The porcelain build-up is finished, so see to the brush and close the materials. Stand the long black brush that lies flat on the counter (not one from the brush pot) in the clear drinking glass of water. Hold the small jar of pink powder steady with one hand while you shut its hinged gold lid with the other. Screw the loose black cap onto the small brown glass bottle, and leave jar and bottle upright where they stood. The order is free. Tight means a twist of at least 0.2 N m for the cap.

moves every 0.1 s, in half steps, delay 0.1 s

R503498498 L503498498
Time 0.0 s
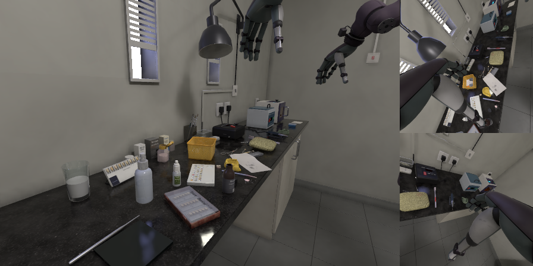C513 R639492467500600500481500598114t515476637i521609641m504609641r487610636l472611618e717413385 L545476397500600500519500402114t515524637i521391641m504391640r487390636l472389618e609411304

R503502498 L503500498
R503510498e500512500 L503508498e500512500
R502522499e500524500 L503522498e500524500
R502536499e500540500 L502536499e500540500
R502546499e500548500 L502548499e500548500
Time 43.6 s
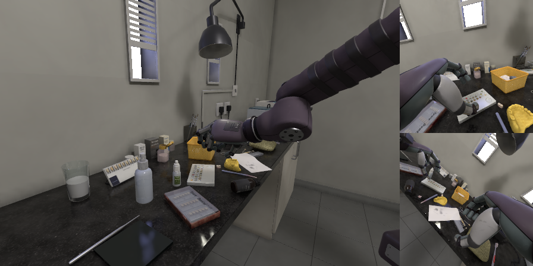C513 R586530435476597503406476524054t515508640i521577641m504577640r487577636l473580620e695464375 L515546394479579557587542474058t515494640i524422641m506422640r491467570l478468562e603464302

L541502479446534521500
L537504484451532520500
L536506485452528522500
L534506486452526522500
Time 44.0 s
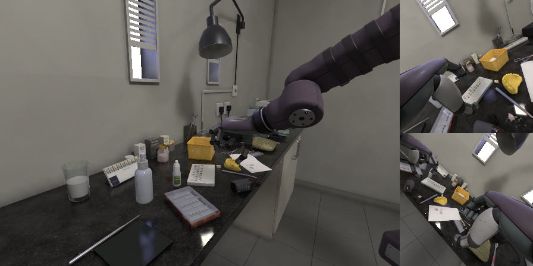C513 R586530435476597503406476524054t515508640i521577641m504577640r487577636l473580620e695464375 L522547389477592533572539442058t515494640i524422641m506422640r491467570l478468562e614459309

L532508487452524522500
L534510486450526523500
L539512485443528527500
L543514485437532532500
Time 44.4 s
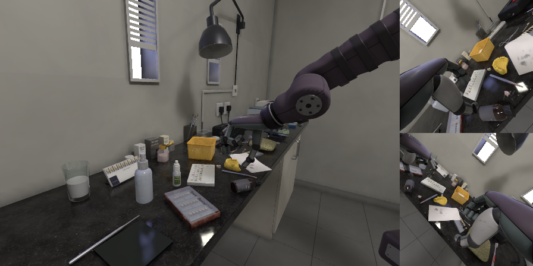C513 R586530435476597503406476524054t515508640i521577641m504577640r487577636l473580620e695464375 L527549385468594511558528423058t515494640i524422641m506422640r491467570l478468562e624455319

L543516485436530530500
L537516486445526526500
L525510490461518518500
hold
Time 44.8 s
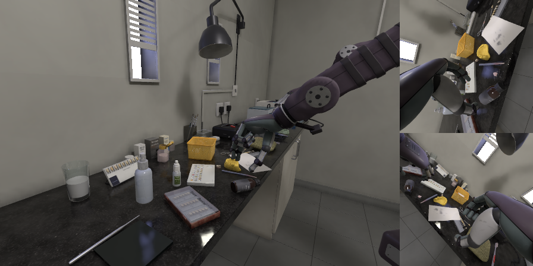C513 R586530435476597503406476524054t515508640i521577641m504577640r487577636l473580620e695464375 L532551382452587485540506409058t515494640i524422641m506422640r491467570l478468562e637455333

hold
L503498498
hold
hold
L502522499501500502500
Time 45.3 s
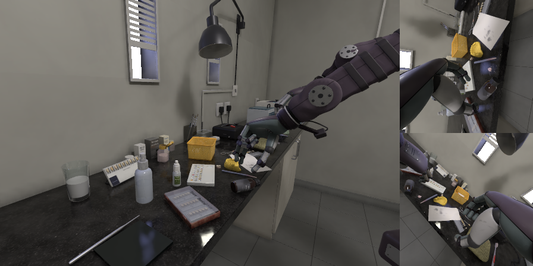C513 R586530435476597503406476524054t515508640i521577641m504577640r487577636l473580620e695464375 L534552381448583480536500407058t515494640i524422641m506422640r491467570l478468562e641455337

L502548499
L502564499
L502564499
L502554499
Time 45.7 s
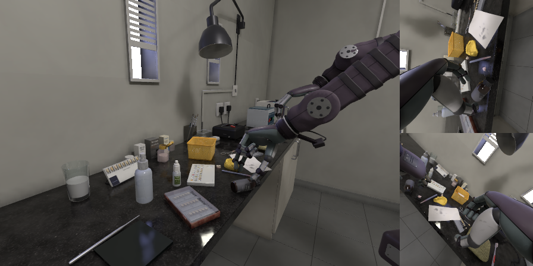C513 R586530435476597503406476524054t515508640i521577641m504577640r487577636l473580620e695464375 L534558381448583480536500407058t515494640i524422641m506422640r491467570l478468562e637455340

L503546498
L503530498
hold
hold
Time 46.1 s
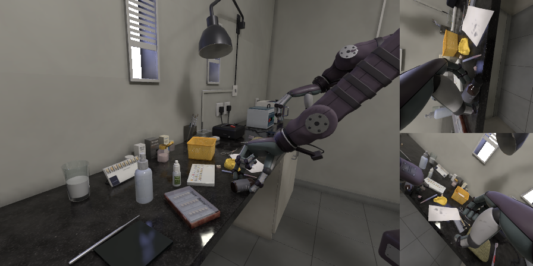C513 R586530435476597503406476524054t515508640i521577641m504577640r487577636l473580620e695464375 L534567381448583480536500407058t515494640i524422641m506422640r491467570l478468562e631456344

L502498499
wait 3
Lt500494500i500506500m500506500
Lt500488500i500513500m500512500
Li500513500m500512500
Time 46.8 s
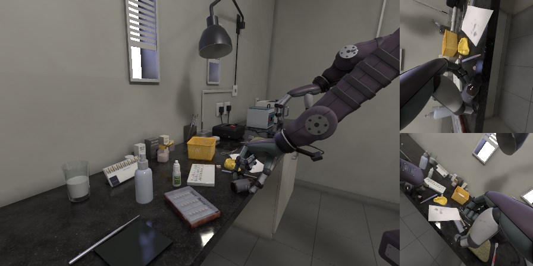C513 R586530435476597503406476524054t515508640i521577641m504577640r487577636l473580620e695464375 L534567381448583480536500407056t515493640i524423641m506423640r491467570l478468562e630456344

Li500513500m500512500
Lt499497500i500506500m500505500
Lt499497500i500505500m500505500
Lt500500499i499506498m500504499
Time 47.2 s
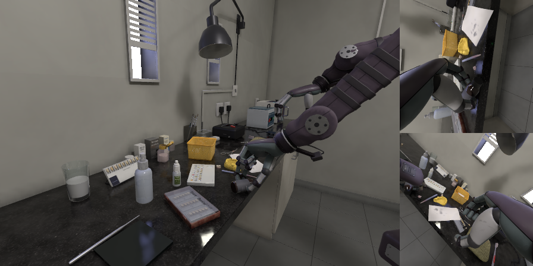C513 R586530435476597503406476524054t515508640i521577641m504577640r487577636l473580620e695464375 L534567381448583480536500407031t515483640i524438641m506437641r491467570l478468562e630456344

Lt501487497i498512496m500510496r500500497l500500498
Lt503474493i497516494m500514494r500500496l500500497
Lt503469491i497515494m500513494
Lt503467491i497517494m500515495r500499496l500499497
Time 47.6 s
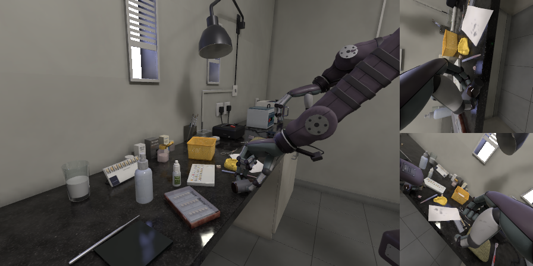C513 R586530435476597503406476524054t515508640i521577641m504577640r487577636l473580620e695464375 L534567381448583480536500407027t515484639i524442640m506441639r491467567l478468561e630456344

Li497518493m499515494l500499497
Lr500499497l500499497
Lt502472493i498517494m499514494r500499497l500499497
Lt502474494i498515495m500512495r500499497l500499497
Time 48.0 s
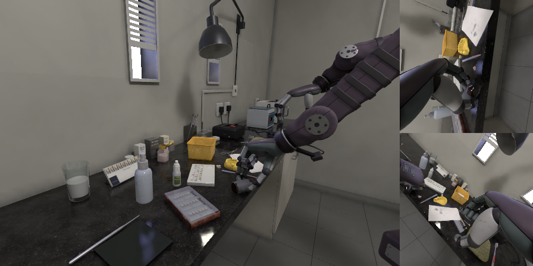C513 R586530435476597503406476524054t515508640i521577641m504577640r487577636l473580620e695464375 L534567381448583480536500407026t515483639i523442641m506442640r491466563l478467557e630456344

L502500499t502477495i498514495m500510496r500499497l500499497
Lt501479495i498512495m500509496r500499497l500499497
Lt501481496i498511496m500508497r500499497l499499498
Lt501482496r500499498
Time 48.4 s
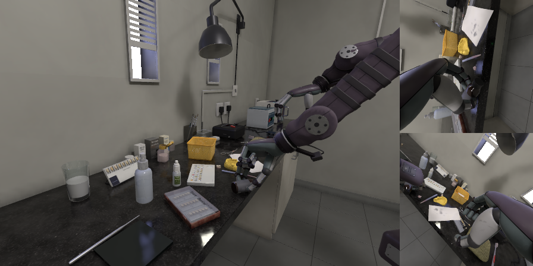C513 R586530435476597503406476524054t515508640i521577641m504577640r487577636l473580620e695464375 L533567381448583480536500407027t515484639i524442641m506442640r491465559l478465553e630456344

Lm499508497
Lt502480496
Lt502477496i498512496m499509497
L503488498t502477495m500509496
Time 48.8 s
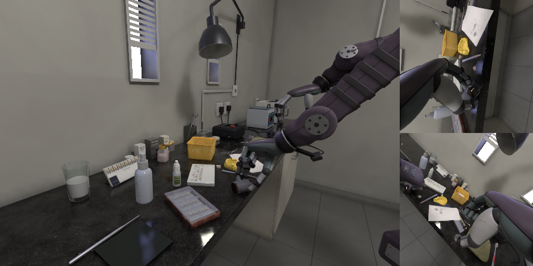C513 R586530435476597503406476524054t515508640i521577641m504577640r487577636l473580620e695464375 L533567381448583480536500407027t515484639i524442641m506442640r491464558l477465552e630456344

L503466498
L499440498505498497500t502478495
L493418497509496489500t502479496
L487420495518494473500
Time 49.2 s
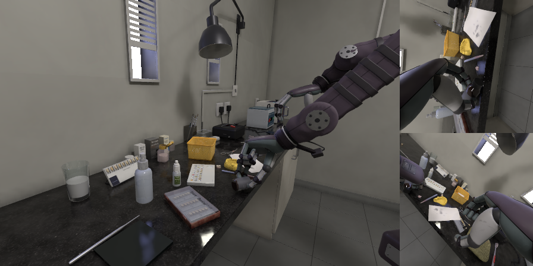C513 R586530435476597503406476524054t515508640i521577641m504577640r487577636l473580620e695464375 L534565381448583480536500407027t515484639i525442642m506442640r491464558l477465552e633455342

L479440490525492456500
L472464488533488443500
L466482487536488436500t502480496m499508497e391512428
L464490486538486432500e390516462
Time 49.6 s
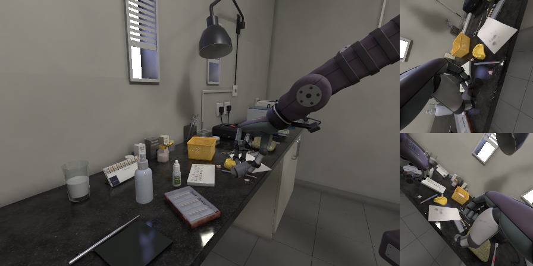C513 R586530435476597503406476524054t515508640i521577641m504577640r487577636l473580620e695464375 L531553380467594490541505409027t516484639i525442642m506442640r491464558l477465552e627455325

L464492486541486433500e394518491
L465492488541486433500
L465492488542486434500
L465494488541486433500
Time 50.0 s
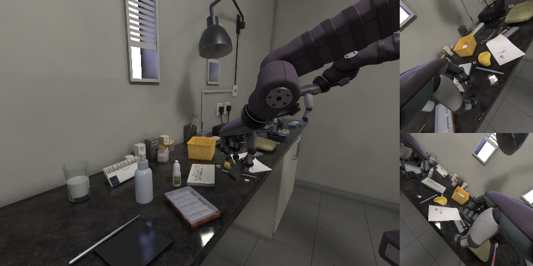C513 R586530435476597503406476524054t515508640i521577641m504577640r487577636l473580620e695464375 L527552380505599511550506414027t516484639i525442642m506442640r491464558l477465552e610457321

L465496485541486433500
L465498485541486433500
L467500484541484433500
L471512486540486438500
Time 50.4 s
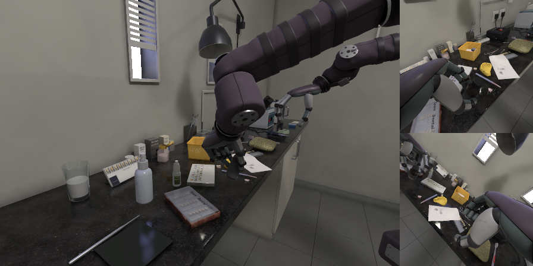C513 R586530435476597503406476524054t515508640i521577641m504577640r487577636l473580620e695464375 L523551379540585534559504419027t516484639i525442642m506442640r491464558l477465552e592463326

L476532487534488447500
L484548491524492461500
L494552495
L500542497506498491500
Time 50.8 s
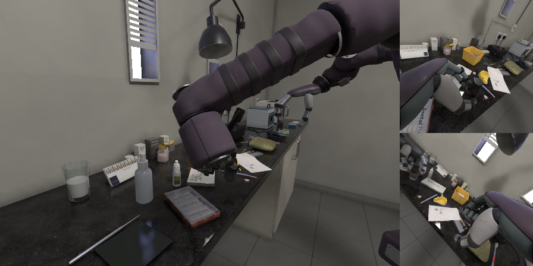C513 R586530435476597503406476524054t515508640i521577641m504577640r487577636l473580620e695464375 L520554378561560552565500424027t516484639i525442642m506442640r491464558l477465552e576473330

L502524499503498498500
hold
hold
hold
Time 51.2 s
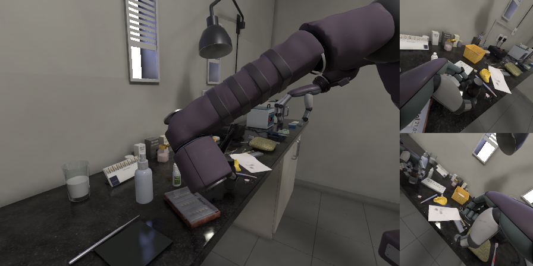C513 R586530435476597503406476524054t515508640i521577641m504577640r487577636l473580620e695464375 L520559378562556554566499425027t516484639i525442642m506442640r491464558l477465552e572476331

hold
L503500498
L503504498
L502508499
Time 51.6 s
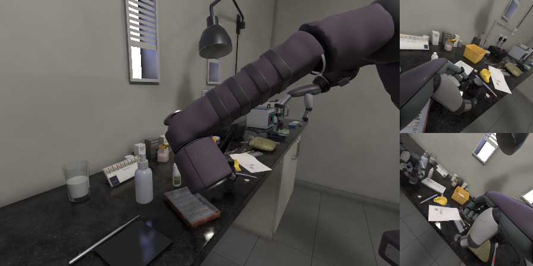C513 R586530435476597503406476524054t515508640i521577641m504577640r487577636l473580620e695464375 L520560378562556555566499425027t516484639i525442642m506442640r491464558l477465552e572476331

L502510499
L502508499
L502506499
L502506499
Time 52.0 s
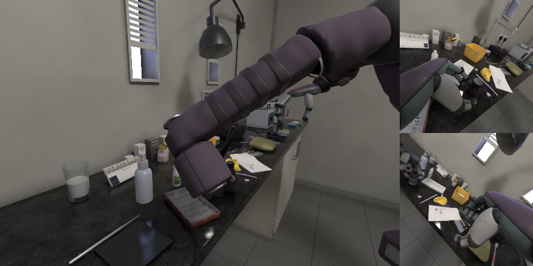C513 R586530435476597503406476524054t515508640i521577641m504577640r487577636l473580620e695464375 L520562378562556554566499425027t516484639i525442642m506442640r491464558l477465552e571477331

L502506499
hold
hold
L502498499
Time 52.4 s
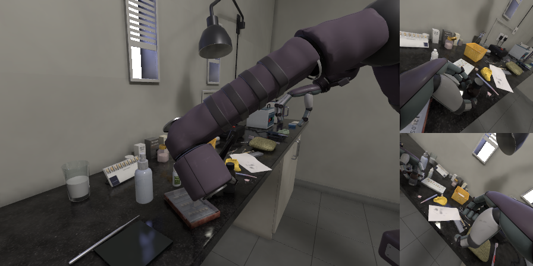C513 R586530435476597503406476524054t515508640i521577641m504577640r487577636l473580620e695464375 L520562378562556555566499425027t516484639i525442642m506442640r491464558l477465552e570478332

hold
hold
hold
hold
